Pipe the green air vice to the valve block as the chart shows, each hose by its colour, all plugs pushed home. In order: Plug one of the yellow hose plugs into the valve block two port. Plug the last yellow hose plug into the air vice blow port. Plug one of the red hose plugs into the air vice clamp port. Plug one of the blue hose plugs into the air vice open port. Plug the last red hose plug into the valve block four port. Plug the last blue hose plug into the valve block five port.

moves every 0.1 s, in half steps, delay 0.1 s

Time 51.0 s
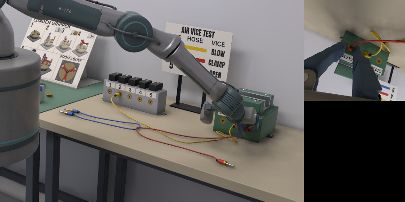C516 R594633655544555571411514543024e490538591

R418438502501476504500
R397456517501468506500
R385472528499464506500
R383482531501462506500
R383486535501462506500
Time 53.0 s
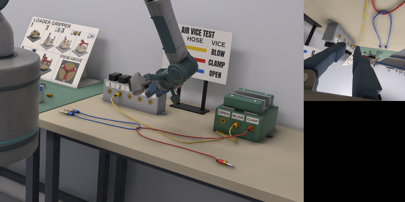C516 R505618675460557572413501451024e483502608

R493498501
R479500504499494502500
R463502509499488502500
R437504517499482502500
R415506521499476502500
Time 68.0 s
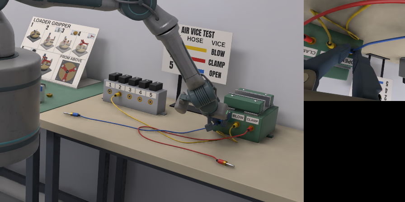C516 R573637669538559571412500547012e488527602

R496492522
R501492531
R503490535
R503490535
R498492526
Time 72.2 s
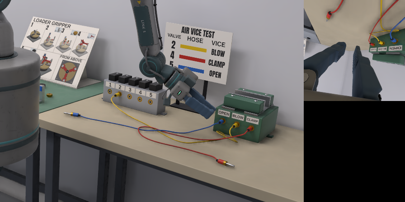C516 R560616627582555484524493597024e474493619

R484490457501540497500
R485492456501538497500
R486494469499528498500
R491494484499514498500
hold
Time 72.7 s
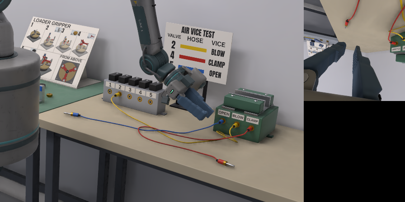C516 R556615617574554460551492585024e473494621

hold
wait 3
R500498500
hold
hold
hold
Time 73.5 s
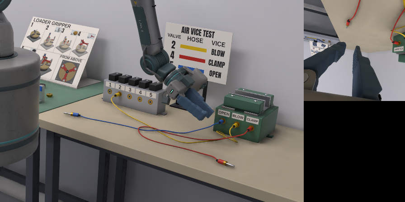C516 R557615617574553460552492585024e474494621

R502506490500502500507
R509518482500506500500
R520536474502508499500
R527546467502510499500
R531556460500512497500
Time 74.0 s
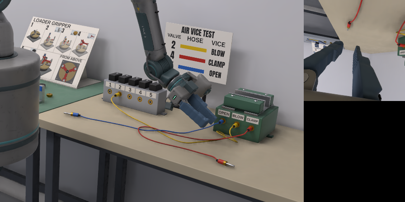C516 R561622612572554456556492582031e477502619

R533558459499512499500
R527552465500510500500
R524542473501506499500
R518532478
R515528478
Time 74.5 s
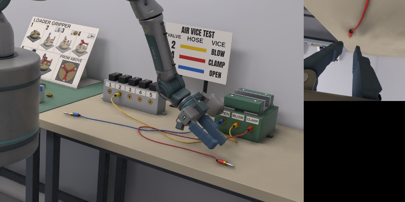C516 R569635604569553450563491577031e482518615

R516526480
R515528481500500500500
R509526487
R504526493
R500522497
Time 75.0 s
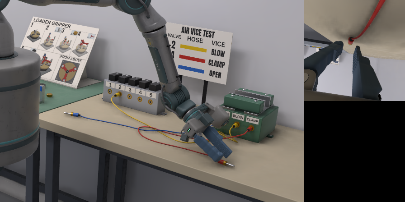C516 R572643600569553450563492577031e484527612

R499514499
hold
hold
R493496496
R488494492500500500493
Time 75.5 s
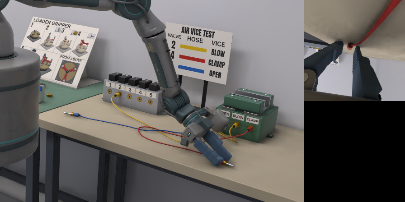C516 R572645600569553450563492577031e484528612

R490496493
R494500497
hold
hold
R497498500500500500484
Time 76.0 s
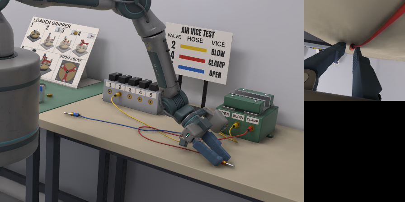C516 R571645599569553450563492577024e484528612

hold
hold
hold
R497498500500500500495
R497498500500500500504
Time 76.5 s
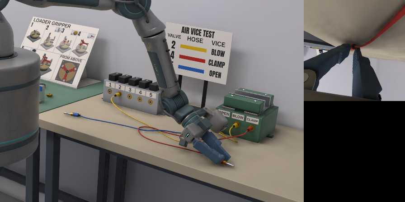C516 R571645599569553450563492577012e484528612

hold
hold
hold
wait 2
R494484503
R489468506501498499500
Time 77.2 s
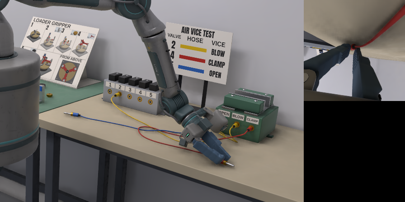C516 R571645599569553450563492577012e484527612

R481448518500490500500
R470438529500482500500
R455444549499472501500
R443460565499466501500
R436476576498464501500
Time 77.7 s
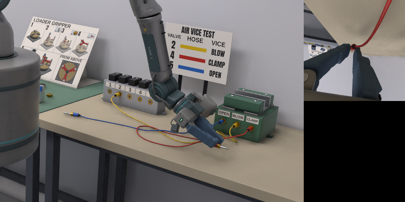C516 R563633609577553464547492588012e481510616

R435484581498462501500
R434490580498460501500
R434492581498460501500
R433494580498462501500
R432494583498462501500
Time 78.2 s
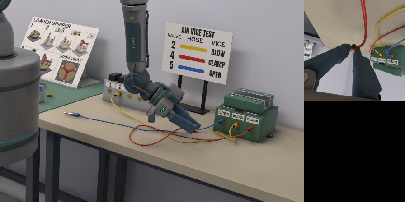C516 R546630630584554491514494599012e474503624

R432496583498460500500
R433498582498460500500
R433498582498460500500
R433498583498460500500
R430496581498460500500
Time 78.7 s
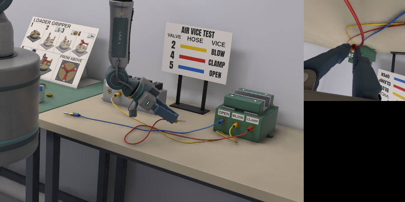C516 R528630651582554519479496598012e468500632

R431496583500460500500
R432498583500460500500
R431498582498460499500
R432498583498460499500
R432498583498460499500
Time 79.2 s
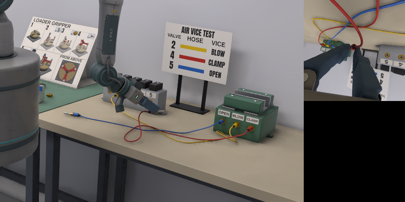C516 R510630673570555545447498585012e461500639

R433500584498460499500
R434500586499458502500
R437502588499458502500
R441502587499460499500
R451504586499462499500
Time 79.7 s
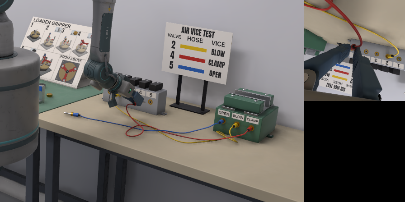C516 R494631695551556566421500561012e455500645

R464506580500466500500
R483506560500478500500
R498506539500488500500
R504502519
R503500505
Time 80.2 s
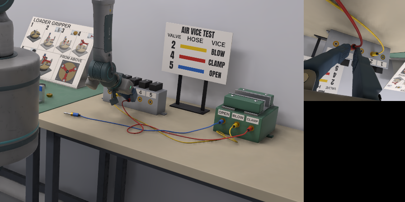C516 R489633709538556573411500546012e454503647

hold
hold
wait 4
R507504501502498499500
R515510503
R518508509
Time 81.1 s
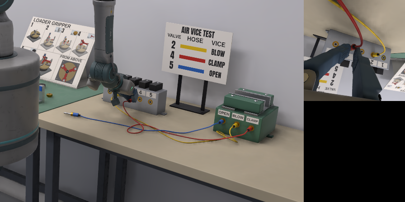C516 R491634709538556574411500546012e455505647

R514502513500498500500
R512498523
R514498527
R511496521
hold
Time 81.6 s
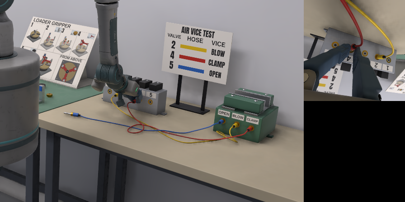C516 R494635714537556574411500545012e455507647

hold
hold
R500496500502500499510
R500496500500500500508
hold
hold
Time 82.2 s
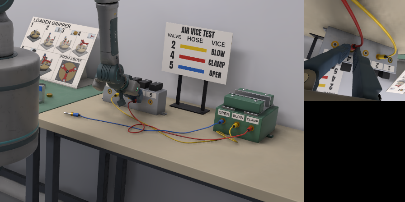C516 R495635715537556574411500545021e455507647

R498498496
R489506492
R482514487
R486512489
R494504497
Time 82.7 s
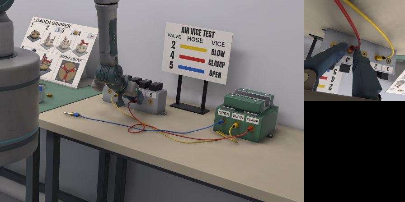C516 R493637714537556574411500545020e455508648

hold
hold
R498498496502500499480
hold
hold
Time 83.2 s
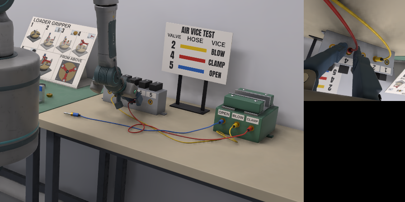C516 R492638713537556574411500545020e455509648

R500496500
hold
hold
hold
hold
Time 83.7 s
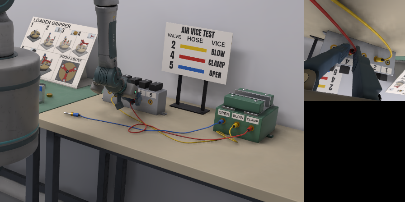C516 R493638713538555574411500545013e455509648

R495496503
R499494512
R506492524
R512492536
R517490545
R516490543
